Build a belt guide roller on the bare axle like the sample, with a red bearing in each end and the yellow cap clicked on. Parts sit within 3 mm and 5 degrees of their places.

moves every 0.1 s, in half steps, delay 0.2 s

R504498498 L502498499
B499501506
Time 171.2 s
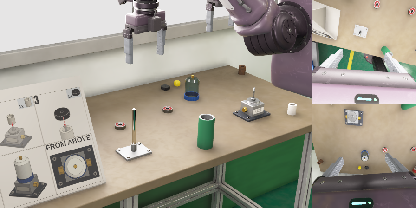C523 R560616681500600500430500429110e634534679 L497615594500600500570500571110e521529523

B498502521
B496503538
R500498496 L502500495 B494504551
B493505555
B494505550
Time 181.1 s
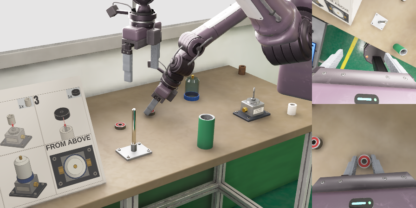C523 R499688665449585513525500597036e593587681 L496615562500600500553500585110e535529497

R502498499
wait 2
R503478497e498482501 L502502493498498501500
R502456491500498500500 L502508485498496499500
R500442471500492500500 L503516472495496497500
R502436448500484500500 L504522462491494496500
R502434429500480500500 L503526451491490496500
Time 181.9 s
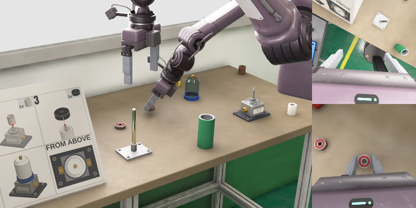C523 R498680662449585512523500597036e593582681 L496617558501600498551501586110e534530497

R499438421500478500500 L506528445488488495500
R500444415500476500500 L509528440488488495500
R499446411500476500500 L509530440488488495500
R501446411500476500500 L513528441488488493500
R503448412500476500500e478470473 L516524444488488493500e499498504
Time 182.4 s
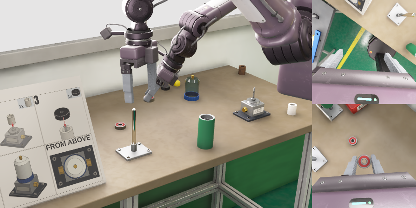C523 R497664640447585501501500600036e590573679 L496626543507599488542508590110e534532493

R501448413498476501500 L516520450488490495500e505488511
R503450410498474501500 L513516457491492496500e503492510
R502456408500476500500 L513510470493494498500
R500462407500478500500 L509504481496496499500
R501474411500480500500 L504502491
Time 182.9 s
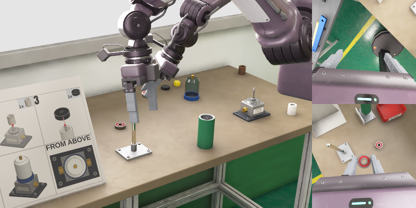C523 R497651615448585488478500598036e584565671 L499631530513597480535515593110e535532493

R501482421500484500500
R502492439498490501500
R502498460498494501500
R503498481
hold
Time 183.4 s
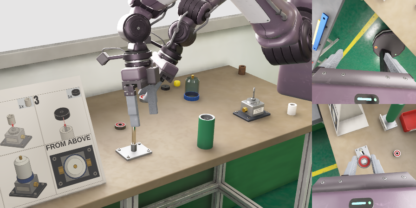C523 R496647595451585481465500594036e578565662 L499632529514597479534515593110e535532492

L504498501
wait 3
L504496501
L506496500
hold
L504498501
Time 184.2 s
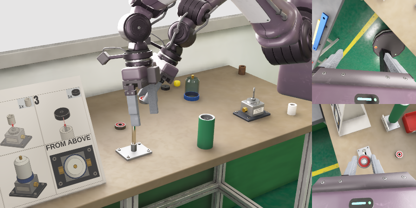C523 R496647595451585481465501594036e578565661 L500632529514597479534515593110e535532492

hold
hold
R486502493
R470506487
R465514487
R470520487501500502500
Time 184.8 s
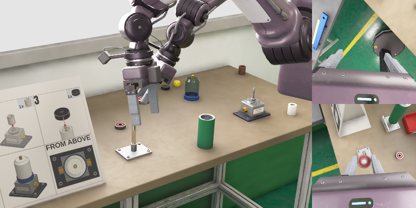C523 R492648593451585481465501594036e576566658 L500632529514597479534515593110e535532492

R484520494
R499520498
R505526503
R504542501
R502556499
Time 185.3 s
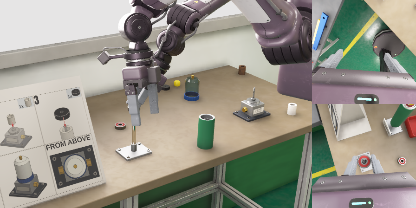C523 R488654592450585482465500594036e573570655 L500631529514597479534515593110e535532492

R502566499
R502570499e490540484
R502570501e491538484 Le495500505
R502558499
R502542499
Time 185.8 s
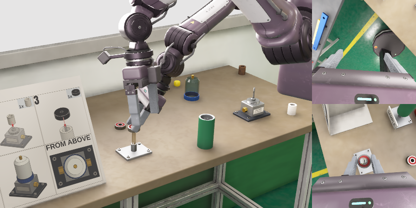C523 R488673592451585482465500594036e571580652 L500632529514597479534515593110e535532492

R502526501
R502518501
R504508499
R504502501
hold
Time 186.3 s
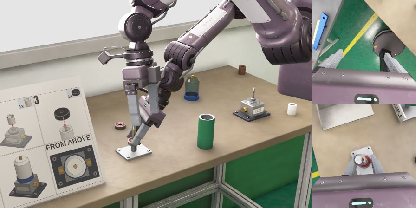C523 R488680592450585482465500594036e570584651 L500632529514597479534515593110e535532492

hold
R504500499499500498516
R504498499
hold
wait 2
R502498501
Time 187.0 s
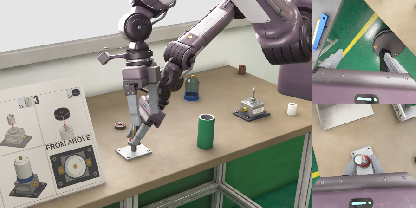C523 R488680592450585481465500594040e570584650 L500632529514597479534515593110e535532492

hold
hold
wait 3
R505496503
hold
R502498501
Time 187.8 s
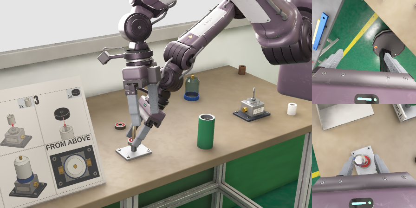C523 R488680592451585481465501594052e570584651 L500632529514597479534515593110e535532492

hold
hold
R518484505
R537468513
R552454523
R567448525500500500504
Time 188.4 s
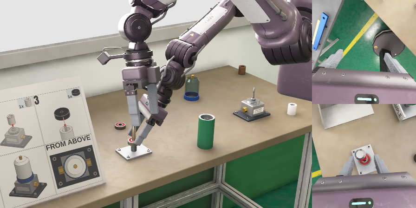C523 R491677593450585481465500594052e572581655 L500632529514597479534515593110e535532492

R580448526
R589454524502500499510
R595460522
R596464519500498500510e544466548
R599470521e545470544
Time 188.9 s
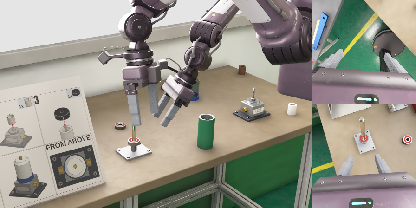C523 R513664599450585482465500594062e583571670 L500632529514597479534515593110e535532492

R599476521500500500504
R595484520
R586494518
R564502514
R542508509
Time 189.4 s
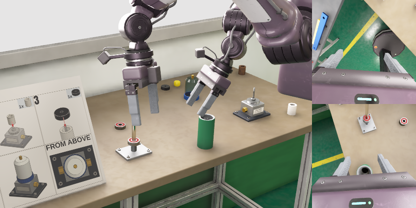C523 R539658604450584481465500594071e595565681 L500632529514597479534515593110e535532492

R522508504
hold
hold
hold
R501512502
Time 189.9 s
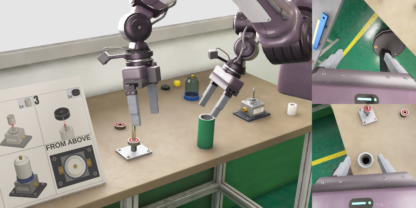C523 R544659605450585482465500594071e598566683 L500632529514597479534515593110e535532492

R499528504
R501538504
R501540502e491526498
R502534501e491520496
R504524499500500500460
